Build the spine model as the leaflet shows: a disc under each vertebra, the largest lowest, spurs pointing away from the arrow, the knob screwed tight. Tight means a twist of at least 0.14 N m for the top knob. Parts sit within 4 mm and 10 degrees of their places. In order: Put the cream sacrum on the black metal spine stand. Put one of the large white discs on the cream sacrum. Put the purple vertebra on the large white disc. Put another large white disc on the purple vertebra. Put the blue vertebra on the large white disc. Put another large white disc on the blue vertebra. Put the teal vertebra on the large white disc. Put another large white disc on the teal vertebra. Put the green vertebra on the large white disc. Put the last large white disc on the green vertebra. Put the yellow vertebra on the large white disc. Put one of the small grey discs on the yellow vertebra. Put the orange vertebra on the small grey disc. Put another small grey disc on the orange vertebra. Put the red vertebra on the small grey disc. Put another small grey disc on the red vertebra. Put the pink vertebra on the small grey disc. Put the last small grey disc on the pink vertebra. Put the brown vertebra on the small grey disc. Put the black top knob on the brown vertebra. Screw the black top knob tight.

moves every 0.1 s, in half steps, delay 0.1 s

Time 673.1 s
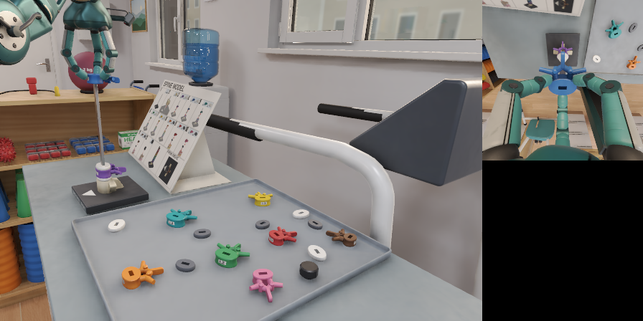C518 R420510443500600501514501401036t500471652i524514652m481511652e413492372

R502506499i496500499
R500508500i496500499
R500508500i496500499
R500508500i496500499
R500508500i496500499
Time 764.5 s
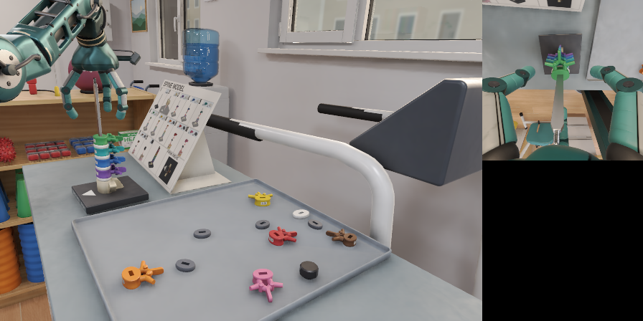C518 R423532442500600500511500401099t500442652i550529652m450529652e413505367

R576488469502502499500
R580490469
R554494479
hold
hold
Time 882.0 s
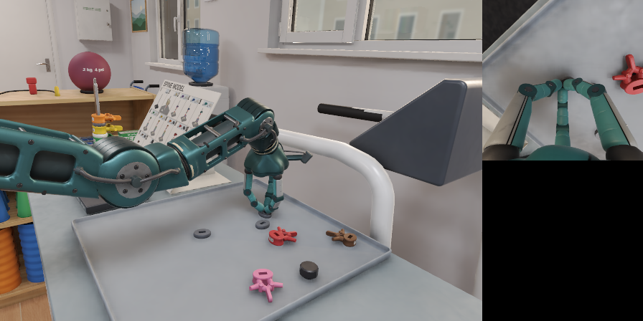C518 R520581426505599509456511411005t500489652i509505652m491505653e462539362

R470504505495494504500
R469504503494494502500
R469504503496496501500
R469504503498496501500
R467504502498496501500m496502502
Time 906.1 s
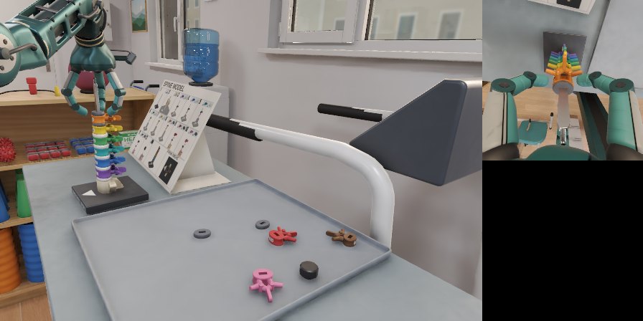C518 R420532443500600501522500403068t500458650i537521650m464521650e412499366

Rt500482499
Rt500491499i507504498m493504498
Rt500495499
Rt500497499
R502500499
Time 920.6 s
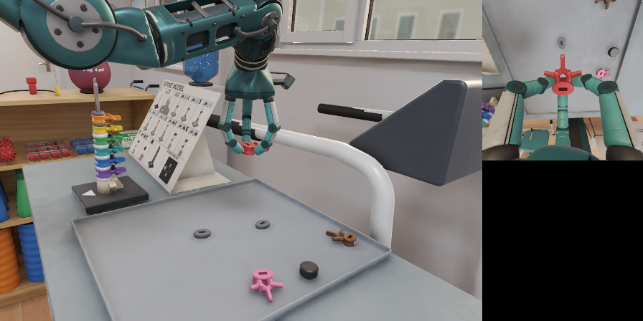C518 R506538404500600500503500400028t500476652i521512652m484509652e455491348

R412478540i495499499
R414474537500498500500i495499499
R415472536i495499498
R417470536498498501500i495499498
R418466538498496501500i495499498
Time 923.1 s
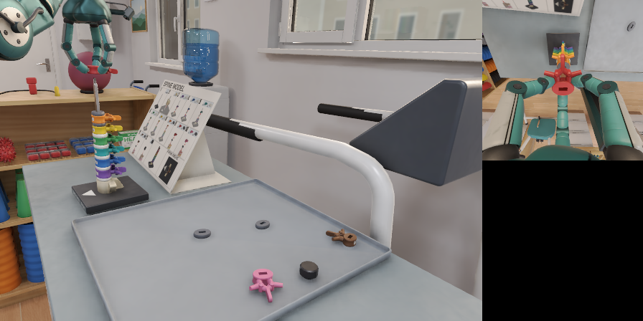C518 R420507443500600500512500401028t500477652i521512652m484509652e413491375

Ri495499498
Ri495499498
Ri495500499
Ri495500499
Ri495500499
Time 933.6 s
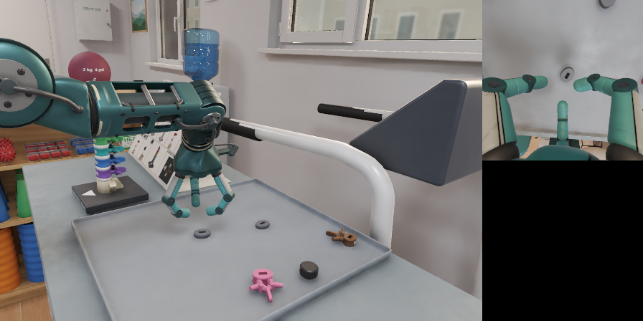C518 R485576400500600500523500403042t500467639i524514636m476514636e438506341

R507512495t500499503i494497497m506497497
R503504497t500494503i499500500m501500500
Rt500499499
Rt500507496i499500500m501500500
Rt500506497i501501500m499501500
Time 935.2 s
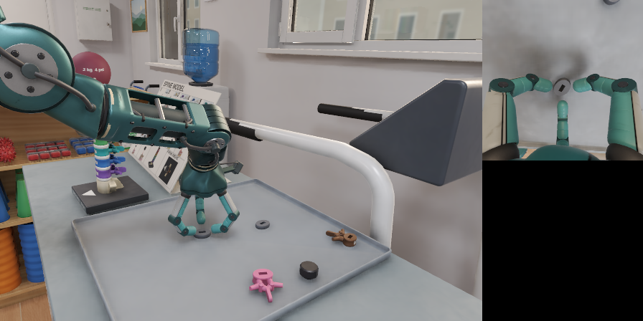C518 R487585399500600500523500403037t500473636i523513636m477513636e444502344

R500508500
R500504500
hold
hold
hold
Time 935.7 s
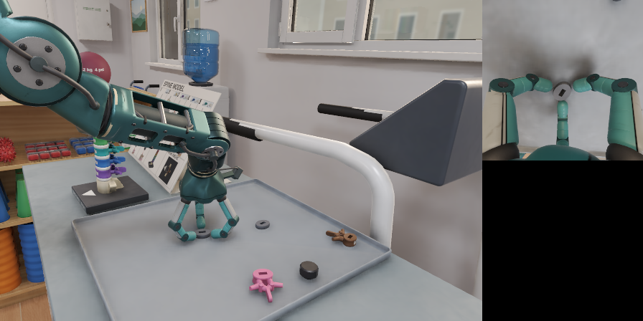C518 R487587399500600500523500403037t500473636i523513636m477513636e445501345

hold
R500502500
hold
R500502500
R500504500
hold
R500504500
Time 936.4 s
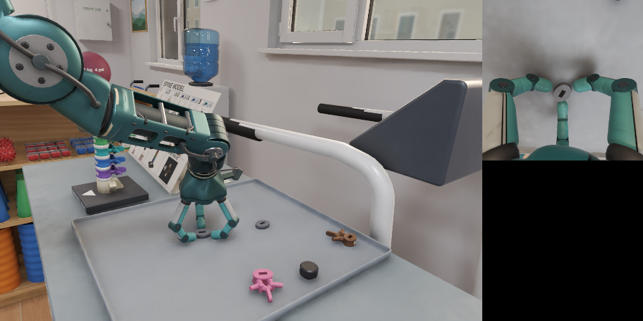C518 R487588399500600500523500403037t500473636i523513636m477513636e445500345

Rm500500501
R499502498t500499501i500500501
hold
hold
Rt500503500i498499500m502499500
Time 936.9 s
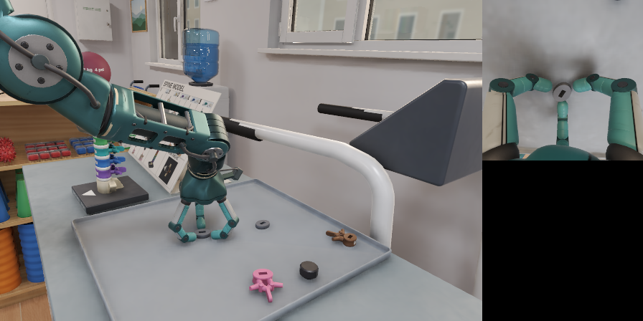C518 R487588399500600500523500403037t500473636i523513636m477513636e445500345

Rt500505500i496498500m504498500
hold
Rt500504500i496498500m504498500
Rt500500501i496498500m504498500
R498502501t500499499i498499499m501499499
Rt500500499m502499499
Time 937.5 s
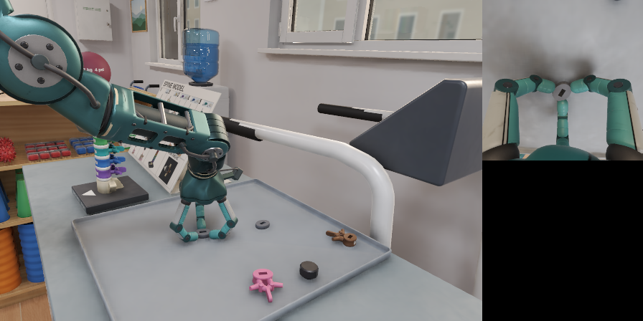C518 R487588399500600500523500403028t500478637i519511637m481511636e445500345

Ri498499498
Ri499499499
hold
R500502500
hold
hold
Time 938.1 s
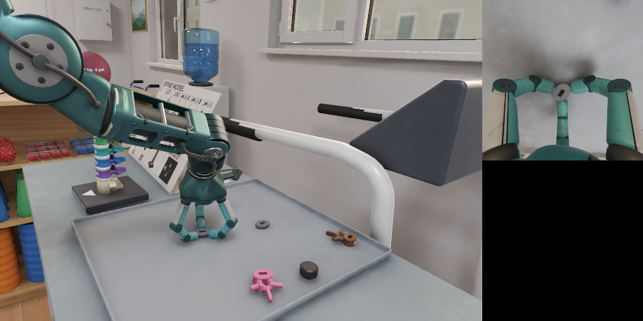C518 R487588399500600500523500403028t500477636i519511636m481511636e445500345

R500492500
R498482501500496500500
R494472502500486500500
R491470504500476500500
R487476505500468500500m501498499
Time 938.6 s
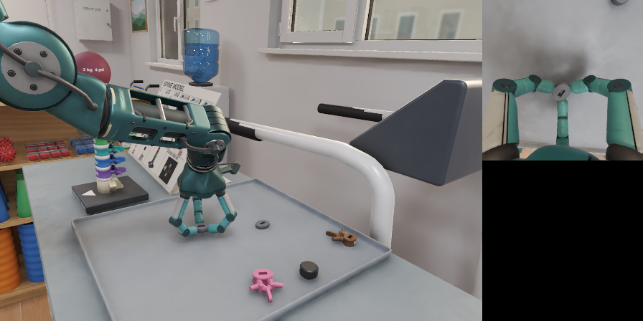C518 R486584400500600500530500404028t500477636i519511636m481511636e444502344

R483484506500464500500i499499500m501498499
R483490506500462500500i499499500m501498499
R484492504500460500500i499498500m501498499
R484492504499460503500i499498499m501498499
R482492505499462503500i499498499m501498499
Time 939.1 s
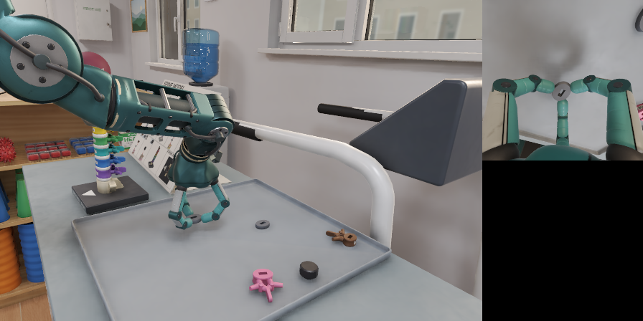C518 R482581401501600501560500420028t500477636i519511636m481511636e445500346

R482492505500462500500i499498499m501498499
R482496503502460499500i499498499m501498499
R484496502502460499500i499498499m501498499
R483496500499462498500i499498499m501498499
R484496502499462498500i500498499m501498499
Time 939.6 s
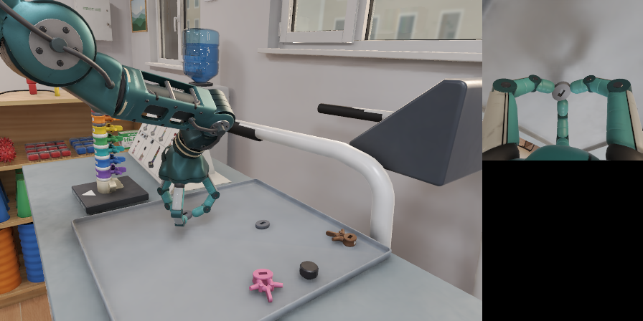C518 R478579402501600502584500446028t500477636i519511636m481511636e447496350

R483496500499460498500i500498499m501498499
R485496501501460497500i500498499m501498499
R485498501501462497500i500498499m500498499
R487498501501462497500i500498499m500498499
R487498501500462496500i500498499m500498499
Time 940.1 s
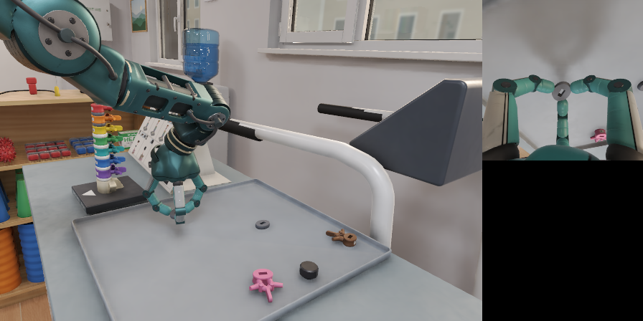C518 R474578402503600503598498479028t500477636i519511636m481511636e447493354

R487498501500462496500i500498499m501498499
R487498501500460496500t500502499i499498500m501497500
R492498501500460496500i499498500m501498500
R494500500500462496500i499498500m501498499
R494500500500462496500i499498499m501497499
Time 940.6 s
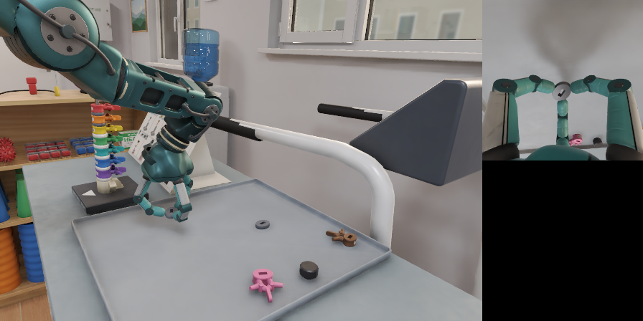C518 R471578403505600505599494515028t500477636i519511636m481511636e445492357

R496500501502462495500i499498499m501497499
R498500501502462495500i499498499m501498499
R497500499500462494500i499498499m501498499
R497500499498460494500i499498499m501498499
R498500501499460496500i499498499m501498499
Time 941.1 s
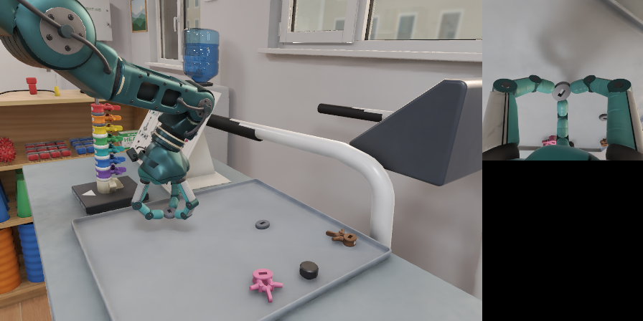C518 R470578403508599509587489549028t500477636i519511636m481511636e443492359

R499498503499462496500i499498499m501498499
R498500501499462496500i499498499m501498499
R500500500499462496500i499498499m501498499
R500500500499462496500i499498499m501498499
R500500500499462496500i499498499m501498499
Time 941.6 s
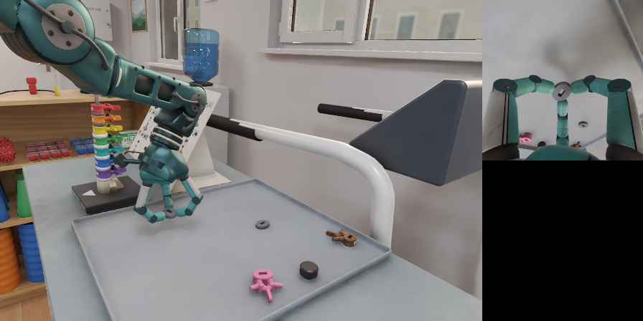C518 R470578403507599511564487576028t500477636i519511636m481511636e441491362

R498500501497460497500i499498500m501498499
R498500501496460495500i499498500m501498499
R499500503496462495500i499498499m501498499
R499500503497462497500i499498499m501498499
R501498502495462498500i499498499m501498499
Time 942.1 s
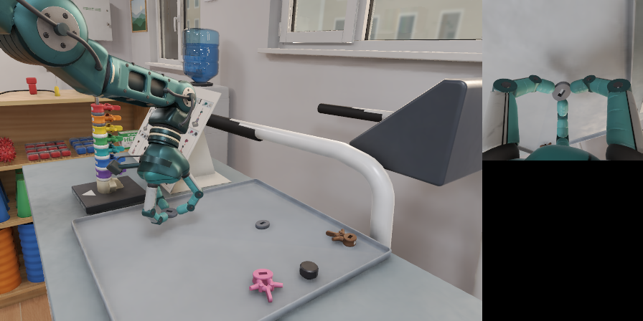C518 R470578403507599510532488594028t500477636i519511636m481511636e438491364

R501500502496462500500i499498499m501498499
R499498503496462500500i499498499m501498499
R500498504496460500500i499498499m501498499
R498498505495460498500i499498499m501498499
R498496507495462498500i499498499m501498499
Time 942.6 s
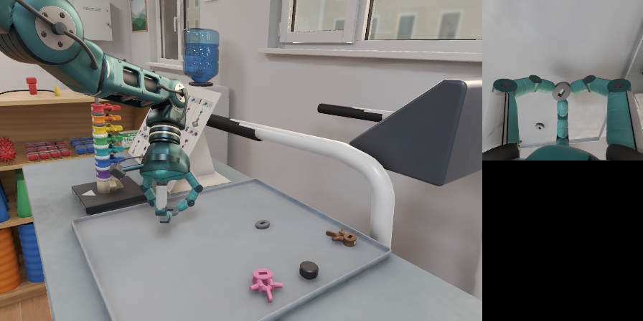C518 R470578404504600508497492600028t500477636i519511636m481511636e436491365

R497494510494462500500i499498499m501498499
R496492512494462500500i499498499m501498499
R494492513494462500500i499498499m501498499
R493490515496462500500i499498499m501498499
R491482521496462500500i499498499m501498499
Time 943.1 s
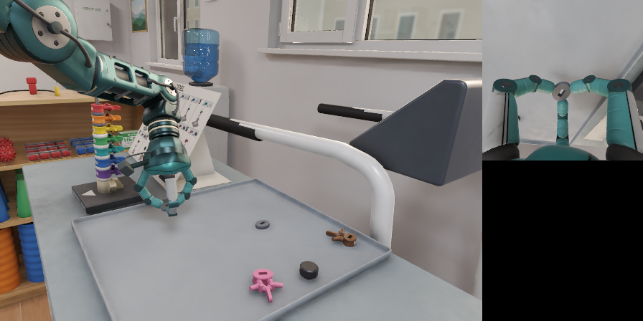C518 R469576407501600504462497593028t500477636i519511636m481511636e433491368

R486476525494460500500i499498499m501498499
R485472529494460500500i499498499m501498499
R482468532496462501500i499498499m501498499
R480462533498462501500i499498499m501498499
R479458534500460500500i499498499m501498499
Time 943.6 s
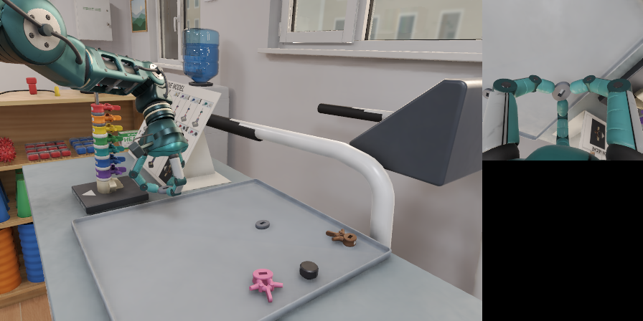C518 R465569414500600500432500573028t500477636i519511636m481511636e428492369

R479452534500460500500i499498499m501498499
R477446535500462500500i499498499m501498499
R475440535500462500500i499498499m501498499
R475434535500460500500i499498499m501498499
R474430533500460500500i499498500m501497499
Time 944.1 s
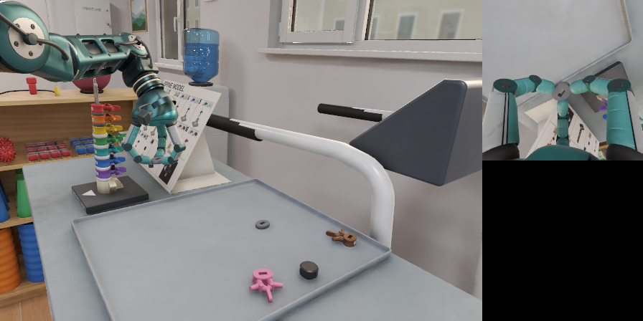C518 R459555423500600500410500544028t500477636i519511636m481511636e422494369

R475424529500462500500i499498500m501497499
R474420527500462500500i499498499m501498499
R474414523500460500500i499498499m501498499
R472412521500460500500i499498499m501498499
R467416521500462500500i499498499m501498499
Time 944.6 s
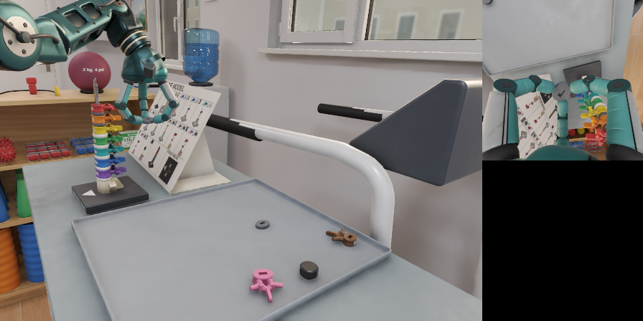C518 R452533431501600500400501509028t500477636i519511636m481511636e418494371

R463420521500462500500i499498499m501498499
R453426518498460501500i499498499m501498499
R442430516498460501500i499498499m501498499
R432444513501462502500i499498499m501498499
R431458511501462502500i499498499m501498499
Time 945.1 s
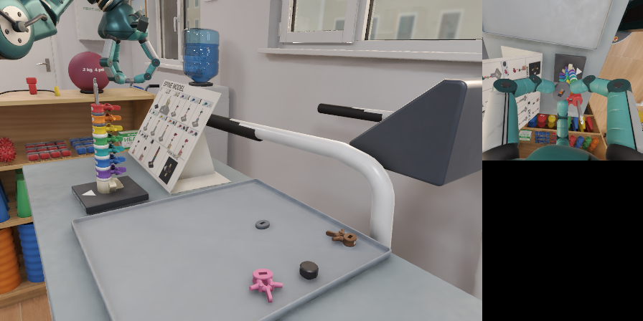C518 R439513436501600500404501474028t500477636i519511636m481511636e413490375

R439478515500462500500i499498499m501498499
R448492520500462500500i499498499m501498499
R451506523500466500500i499498499m501498499
R452512525501474502500i499498499m501498499
R462516519501486502500i499498499m501498499
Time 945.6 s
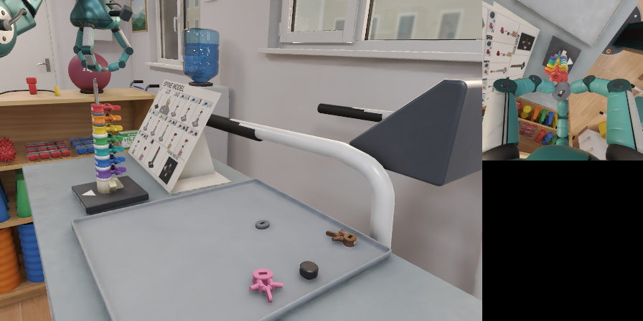C518 R424510440501600500417501444028t500477636i519511636m481511636e406490376

R475514512500494500500i499498499m501498499
R487508505i499498499m501498499
R496502501i499498499m501498499
R502500499501500502500i499498499m501498499
R502500499i499498499m501498499
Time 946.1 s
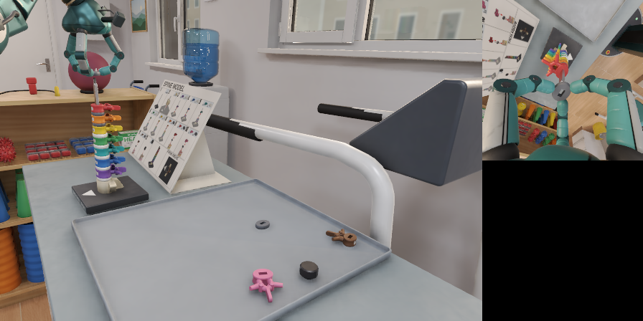C518 R419512443501600500420501440028t500477636i519511636m481511636e403490376

Ri499498499m501498499
Ri499498499m501498499
Rt500501500i499498499m501498499
Ri499498499m501498499
Ri499498499m501498499
Ri499498499m501498499
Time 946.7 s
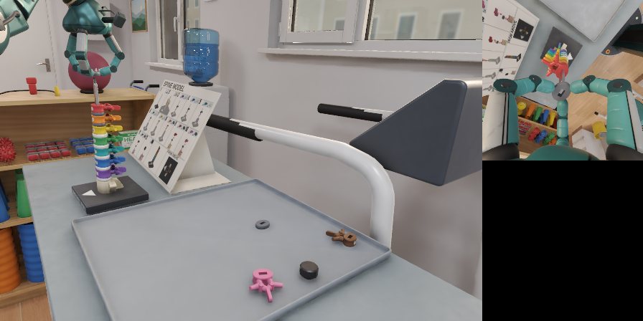C518 R419512443500600500420500440028t500477636i519511636m481511636e404490376

Rt500502499i499498499m501498499
Ri499498499m501498499
Ri499498499m501498499
Ri499498499m501498499
Ri499498499m501498499
Ri499498499m501498499
R502502499i499498499m501498499
Ri499498499m501498499
R500504500i499498499m501498499
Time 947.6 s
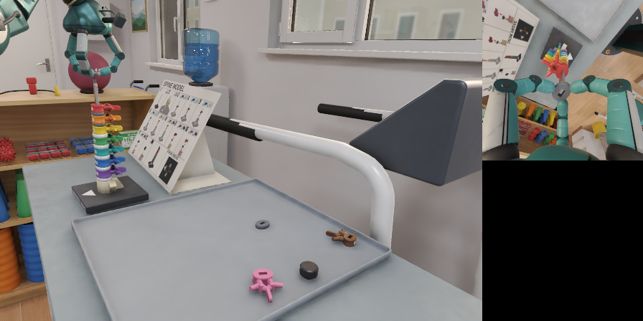C518 R419513443500600500420500440028t500477636i519511636m481511636e404490376

R500504500i499498499m501498499
R499504498i499498499m501498499
R500504500i499498499m501498499
R500504500i499498499m501498499
R500504500i499498499m501498499
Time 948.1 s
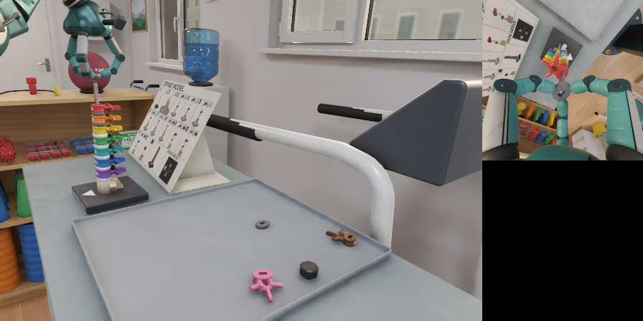C518 R419514443500600500420500440028t500477636i519511636m481511636e404491376

R500504500i499498499m501498499
R500504500i499498499m501498499
R500504500i499498499m502498499
R499504498i499498499m502498499
R501506497i499498499m501498499
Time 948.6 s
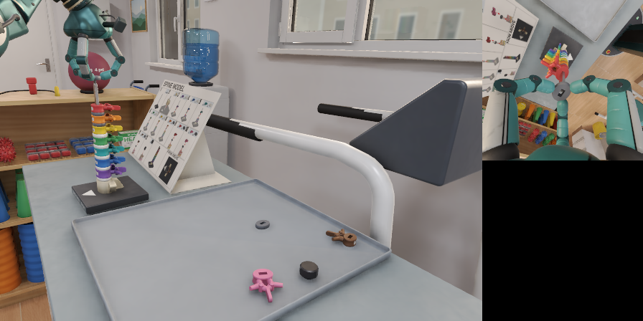C518 R419515443500600500420500440027t500477636i519511636m481511636e404491375

R502506499i499498499m501498499
R500506500i499498499m501498499
R500506500i499498499m501498499
Ri499498499m501498499
R500504500i499498499m501498499
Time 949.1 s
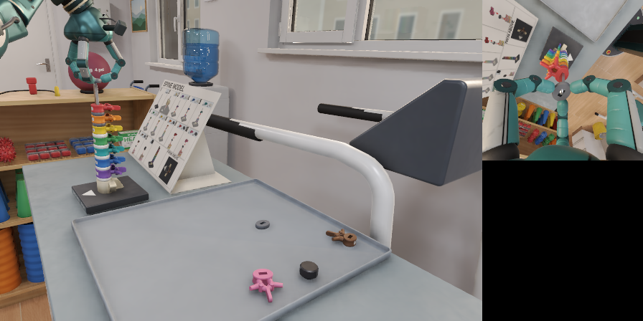C518 R419516442500600500420500440027t500477636i519511636m481511636e404492375

Ri499498499m502498499
Ri499498499m502498499
Ri499498499m501498499
Ri499498499m501498499
Ri499498499m501498499
Ri499498499m501498499
Ri499498499m502498499
Ri499498499m502498499
Ri499498499m501498499
R500504500i499498499m501498499
R500506500i499498499m501498499
R500508500i499498499m501498499
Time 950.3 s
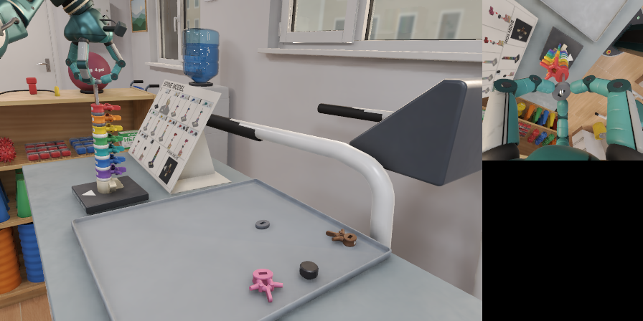C518 R419517443500600500420500440027t500477636i519511636m481511636e404492374

R500508500i500498499m502498499
R500508500i500498499m502498499
R500508500i499498500m501498499
R500508500i499498500m501498499
R500508500i499498500m501498499
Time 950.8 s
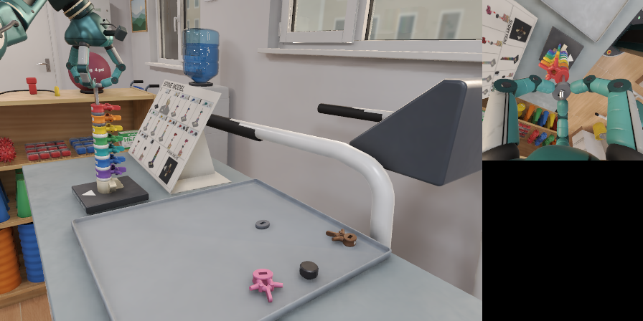C518 R419519443500600500420500440028t500477636i519511636m481511636e404493374

R500508500i499498499m501498499
R500508500i499498499m501498499
Ri499498499m501498499
Ri499498499m501498499
Ri499498499m501498499
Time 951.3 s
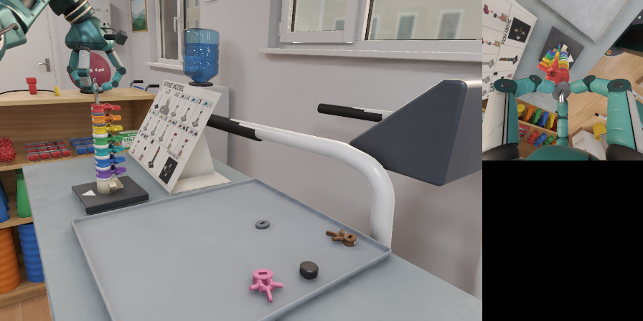C518 R419521443500600500420500440028t500477636i519511636m481511636e404493373

Ri499498499m501498499
Ri499498499m501498499
R500502500i499498499m501498499
R500508500i499498499m501498499
R500514500i499498499m501498499
R500520500i499498499m501498499
R500524500i499498499m501498499
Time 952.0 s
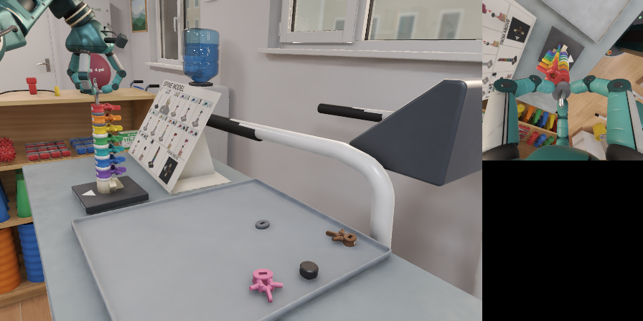C518 R420523443500600500420500440028t500477636i519511636m481511636e404494373

R500522500i499498499m501498499
R500516500i499498499m501498499
R500510500i499498499m501498499
R500506500i499498499m501498499
Ri499498499m501498499
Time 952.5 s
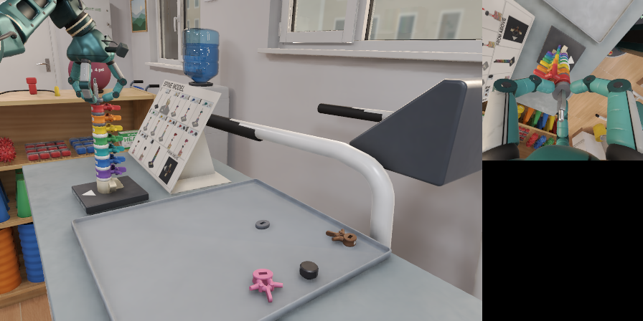C518 R420527443500600500420500440028t500477636i519511636m481511636e404495371

Ri499498499m501498499
Ri499498499m501498499
Ri499498500m501498500
Rt500501500i500499500m500499500
Rt500499500i501500500m499500500
Rt500498500i501501500m499501500
Rt500498500i502501500m498501500
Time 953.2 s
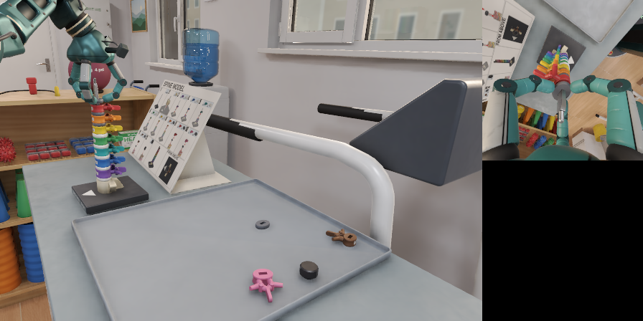C518 R420528443500600500420500440028t500477636i519511636m481511636e404496371

Rt500497500i502501500m498501500
Rt500494500i505503500m495503500
Rt500494500i506503500m494503500
Rm495503500
Ri503502500
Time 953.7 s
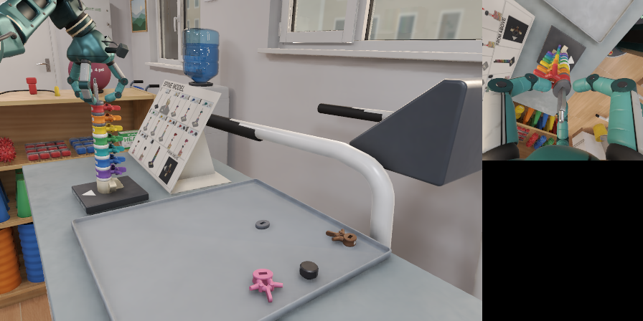C518 R419528443500600500420500440040t500471636i524514636m476514636e404496371

hold
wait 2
R500494500
R500488500
R500480500
R499476498
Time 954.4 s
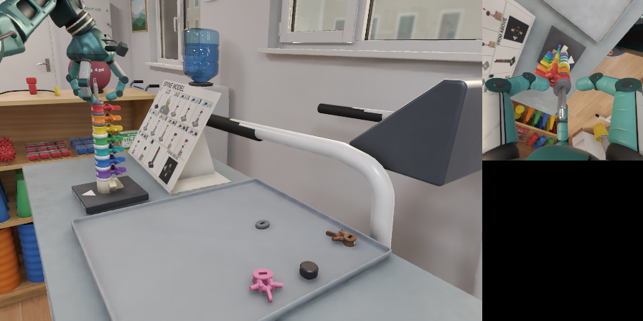C518 R419526443500600500420500440045t500469636i527516636m473515636e404495371

R499476498
R500480500
R500488500
hold
hold
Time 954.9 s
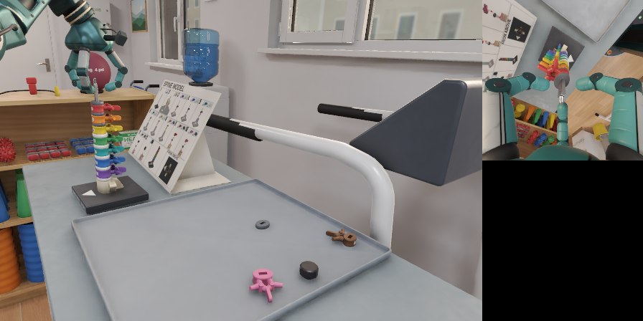C518 R419521442500600500420500440045t500469636i527516636m473515636e404494373

Rt500499501i500500501m499500501
Rt500494506i506503506m494503506
Rt500479515i520511515m480511515
Rt500460516i531518516m469518516
Rt500460510i536521510m464521510
Rt500467502
Ri517510499m483510499
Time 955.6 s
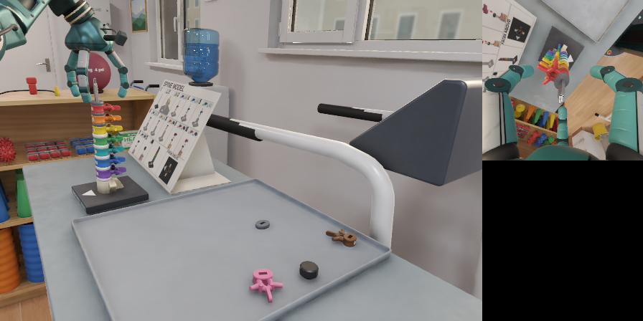C518 R419521442500600500420500440115t500432654i556532654m444532654e404494373

hold
hold
R505496492
R511494479500502500500
R520490458
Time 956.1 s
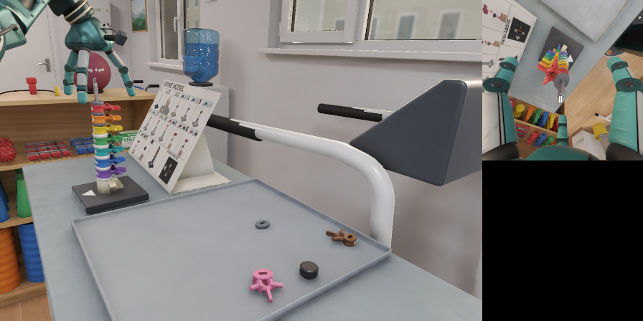C518 R420521442500600500420500440148t500415653i573542653m427542653e404494373

R530488439500504500500
R539494423500510500500
R542500420498514501500
R529502448
R512500481
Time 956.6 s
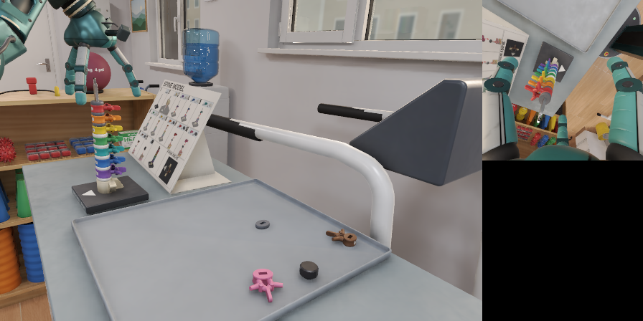C518 R428519426500600501416501446148t500415653i573542653m427542653e407502364

hold
hold
R499500503
hold
R517506483500506500500t500506500i495497500m505497500
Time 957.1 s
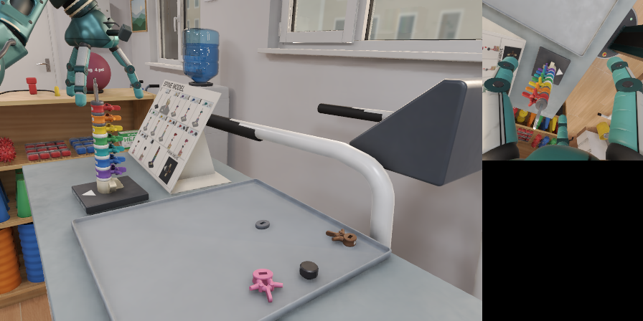C518 R429519424500600500416500446148t500415653i573542653m427542653e408503363

R544516458500516500500t500512500i490494500m510494500
R568526442500522500500i490494500m510494500
R576534441500522500500t500509499i491495499m509495499
R578538447500522500500t500506499i491495499m509495499
R577542449499522498500t500505500i491495500m509495500
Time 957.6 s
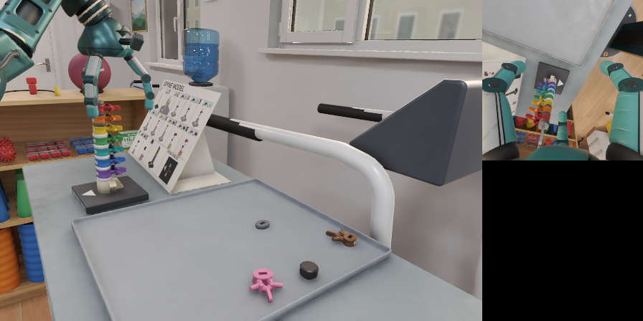C518 R441524413500600500409500458127t500428653i562536653m438536653e413507355

R576546452499522498500t500506500i490494500m510494500
R576548452500522500500t500507500i489494500m511494500
R576548452500522500500t500508500i490494500m510494500
R576546452499524498500t500508500i490494500m510494500
R576548452499524498500t500508500i490494500m510494500
